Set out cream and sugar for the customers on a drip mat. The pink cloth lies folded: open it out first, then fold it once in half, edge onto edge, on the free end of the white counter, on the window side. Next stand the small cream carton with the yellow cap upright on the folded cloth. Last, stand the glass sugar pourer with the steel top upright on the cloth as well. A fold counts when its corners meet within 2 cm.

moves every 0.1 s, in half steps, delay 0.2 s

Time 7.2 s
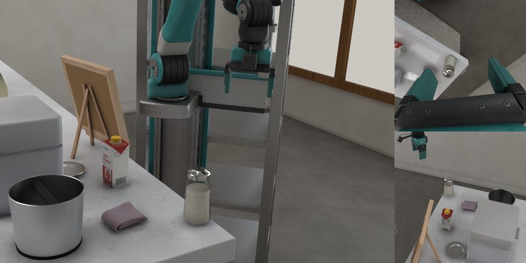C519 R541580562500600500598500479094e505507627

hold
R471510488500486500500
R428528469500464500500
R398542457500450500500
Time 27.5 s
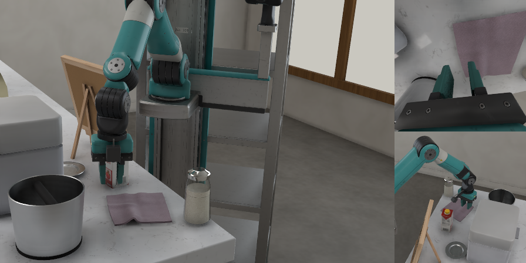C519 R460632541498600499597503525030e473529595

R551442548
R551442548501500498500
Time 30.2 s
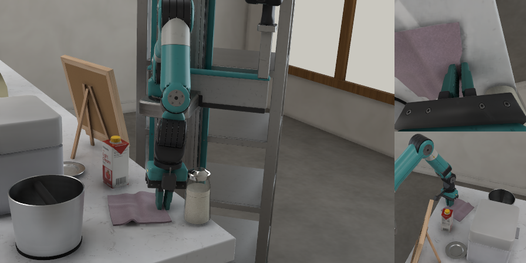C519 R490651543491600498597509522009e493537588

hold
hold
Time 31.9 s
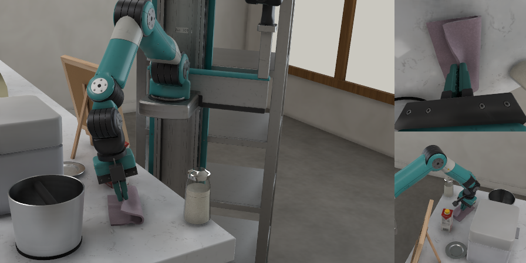C519 R465645538521598506594478526003e466541589

R486500496495500518500
R484500496495500520508
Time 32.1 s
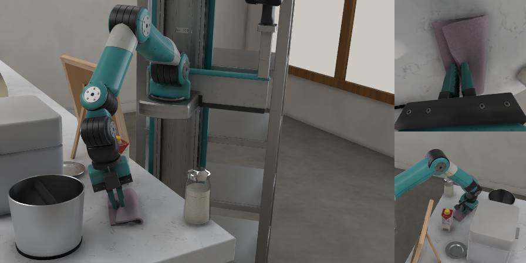C519 R463649538521598506594478526008e464544587

R486500496495500520500
R486498496494500521500
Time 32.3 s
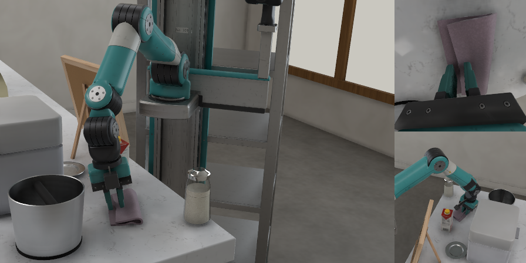C519 R461649537515599504595485526017e466543587

R480490495495500518500
R480480495496500516500
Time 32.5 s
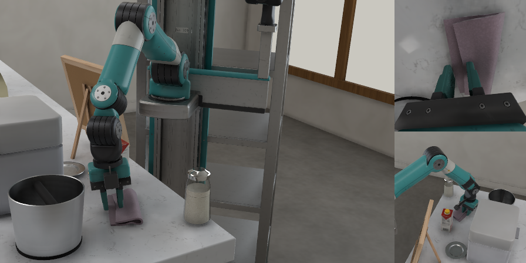C519 R460649537508600502596492526025e468542587

R486484496
hold
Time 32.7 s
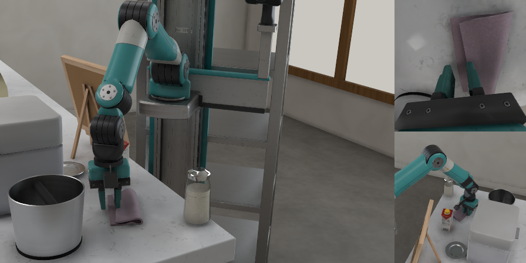C519 R458648536501600500596499526025e470540588

hold
hold
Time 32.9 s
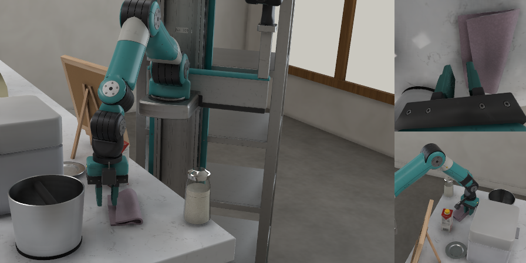C519 R456646536497600499596503526025e471539588

R500462500
R500422500500500500503
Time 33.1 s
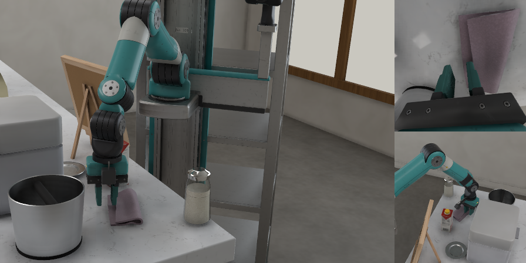C519 R456646536497600499596503526025e471539588

R500408506
R499420517500508500513
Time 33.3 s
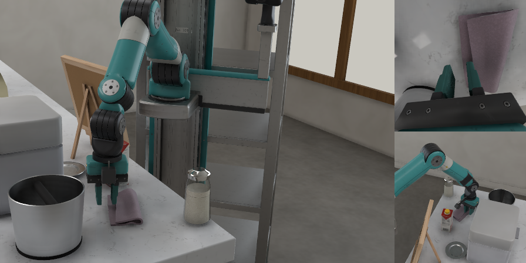C519 R456643536497600500596503526025e471537589

R501432546500534500500
R500448571499562498514
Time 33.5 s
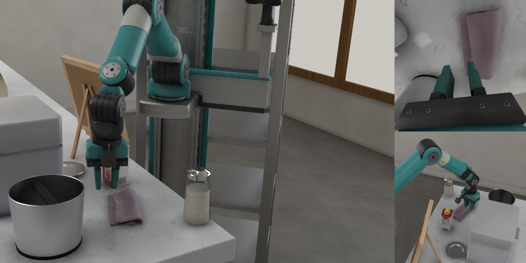C519 R456633536497600499596503526028e472532593

R501460589499576498500
R501464596499578498515
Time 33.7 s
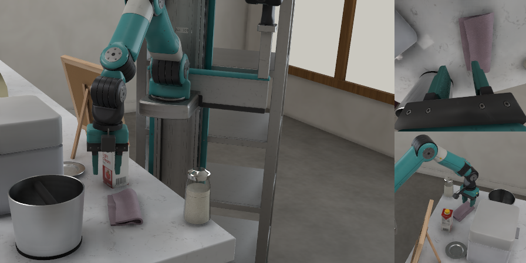C519 R456625540497600499599503516041e473525599

R501466598501580498500
R499464598501580496514
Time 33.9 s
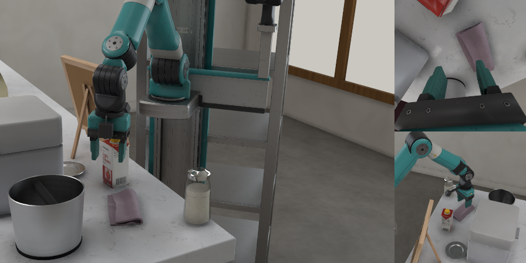C519 R456621550497600499599503488055e473519606

R501466598499580496500
R502468591499574498500
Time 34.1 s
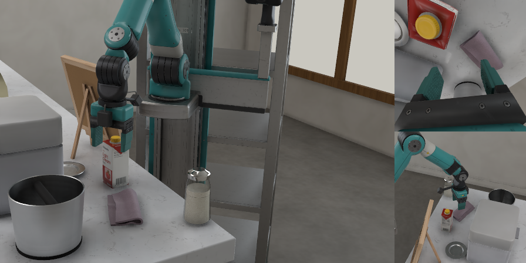C519 R456617560498600500592502460070e474513614

R501480560502548499500
R501494518502516499500
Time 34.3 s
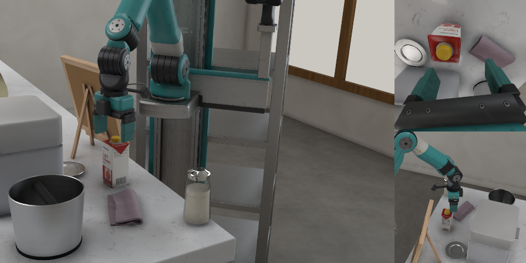C519 R456613570499600499576500435084e474508623

hold
hold
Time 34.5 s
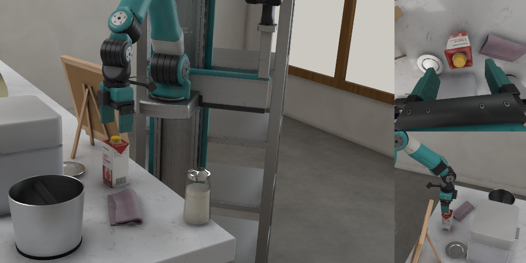C519 R456611578500600500561500421084e476505629

R499534498500498500500
R498566499500496500500
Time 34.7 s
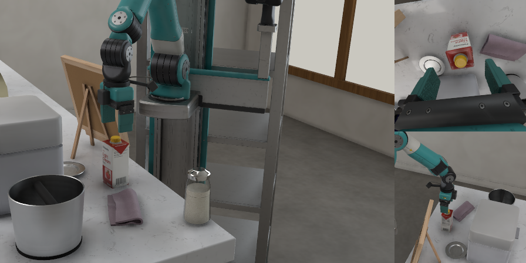C519 R457611578500600500560500420084e476505629

R497582497
R499572498500498500500
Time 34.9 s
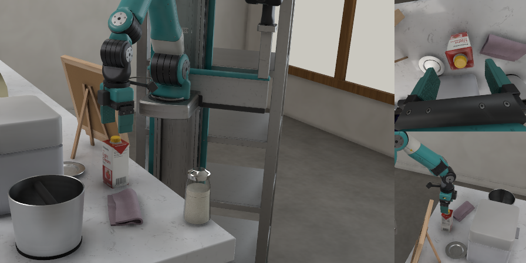C519 R457613578500600500560500420084e475506627

R499558498500498500500
R500540500
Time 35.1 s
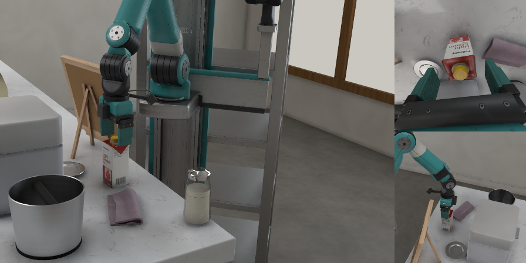C519 R456622578500600500562500421084e472509621

R500518500
R501506502
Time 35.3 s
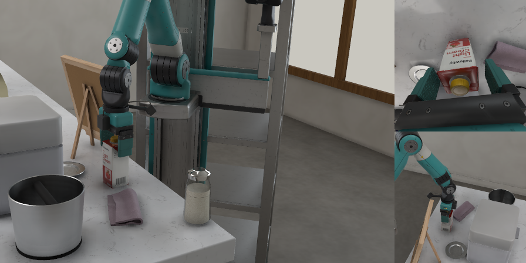C519 R456629577500600501562500422084e471512616

hold
R500500500500500500466
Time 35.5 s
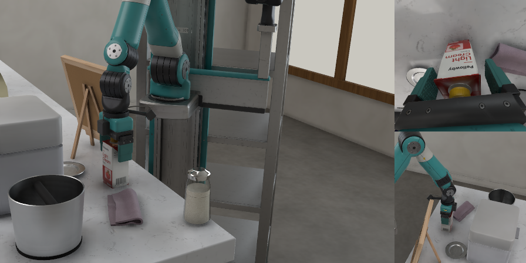C519 R456631577500600500562500422084e470514614

hold
hold
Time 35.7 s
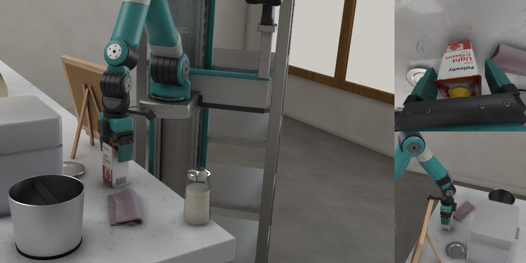C519 R456631578500600500562500422084e470514614

hold
hold
